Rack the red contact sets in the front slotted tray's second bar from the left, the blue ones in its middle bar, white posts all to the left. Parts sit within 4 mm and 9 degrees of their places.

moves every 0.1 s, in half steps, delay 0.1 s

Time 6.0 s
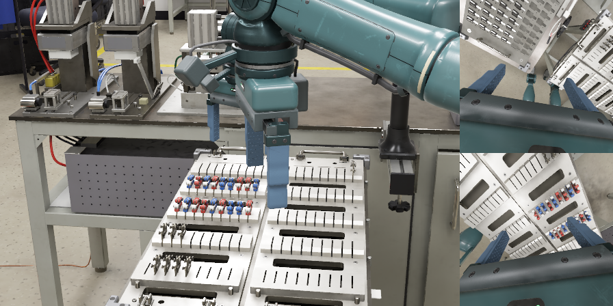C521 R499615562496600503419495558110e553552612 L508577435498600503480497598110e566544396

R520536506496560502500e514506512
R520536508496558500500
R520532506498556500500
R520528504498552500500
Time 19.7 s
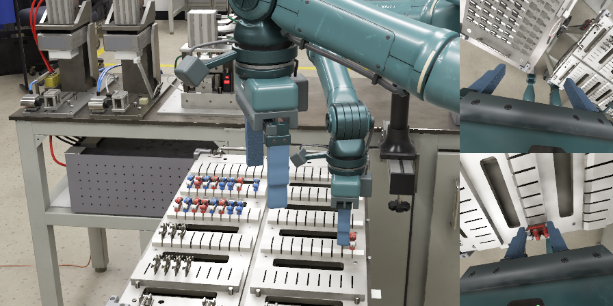C521 R544648531498600501517499599039e542562599 L508577435498600503480497598110e566544396

R496508500500500500515
R498502500500500500511
hold
hold
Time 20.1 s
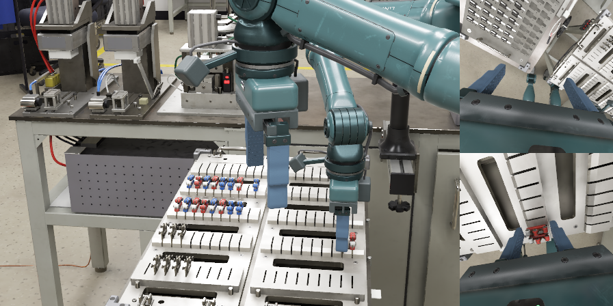C521 R544649531499600501517499599050e542563598 L508577435498600503480497598110e566544396

R498496500
R498476500
R494458504
R481458528e521470533
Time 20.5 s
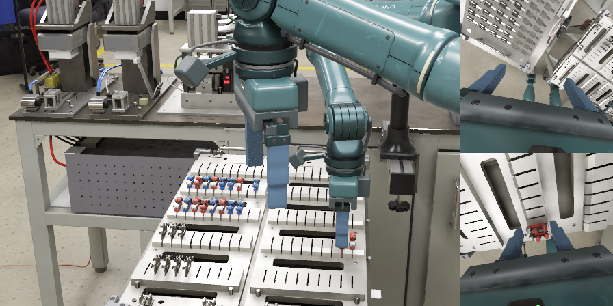C521 R543646531498600501517499599050e542562599 L508577435498600503480497598110e566544396

R465472561e541474557
R450484593e566480574
R439490615e578488578
R431496622e578494570
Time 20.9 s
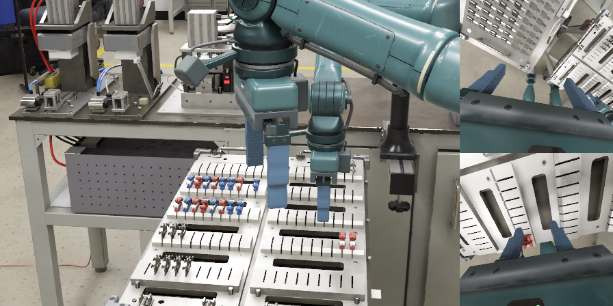C521 R535640545498600501517500599050e550557610 L508577435498600503480497598110e566544396

R429500622e567500552
R431502620e555498537
R431504618
R427506614
